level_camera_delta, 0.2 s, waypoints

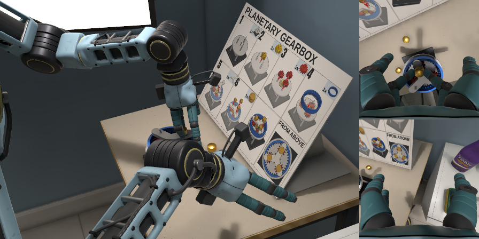R 89 600 607, 57 68 46, 63 0 -77, 112, tips 19 -74 127, 19 75 127, -19 74 127, -19 -74 127. L -22 655 854, 15 99 1, 1 0 -100, 112, tips 19 87 119, 19 -58 130, -19 -15 130, -19 16 130. Base. Camera 763, -4 59 80, 100 7 0

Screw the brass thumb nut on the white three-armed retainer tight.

R500500500500500500500t500500500i500499500m500500500 L496501489500578500500i500500500m500523489r500477489 B500500500
